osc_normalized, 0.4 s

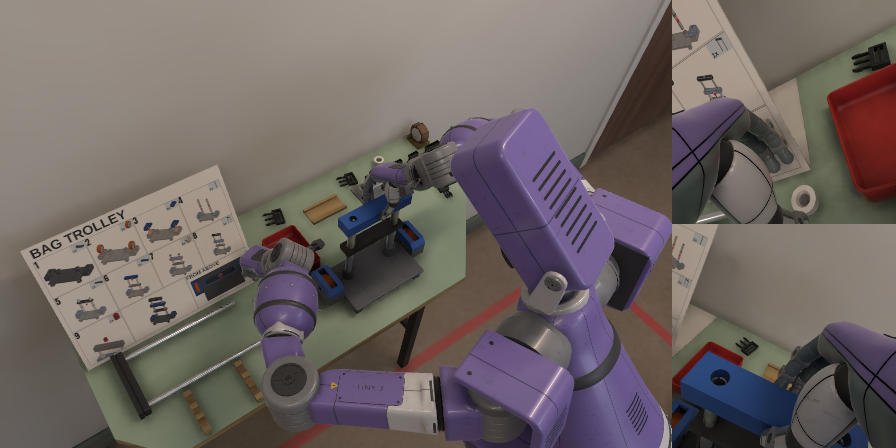R 483 -75 237, 5 21 -98, 97 -26 0, 32, tips 15 22 124, 24 69 125, 6 69 125, -10 43 55. L 627 134 59, 0 0 -100, -100 2 0, 46, tips 15 -16 124, 24 -77 126, 6 -77 125, -10 -40 66. Base. Camera 59 634 1223, 37 -49 -79, -77 -63 3

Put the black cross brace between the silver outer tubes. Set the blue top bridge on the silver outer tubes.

[-0.004, -0.009, 0.054, 0.000, 0.000, 0.000, 0.22, -0.002, -0.134, 0.033, 0.006, 0.070, 0.013, 0.002, 0.071, 0.020, 0.000, 0.000, 0.000, 0.000, 0.000, 0.000, 0.000, 0.000, 0.000, 0.04, 0.000, 0.000, 0.000, 0.000, 0.000, 0.000, 0.000, 0.000, 0.000, 0.000, 0.000, 0.000, 0.000, 0.000, 0.000]
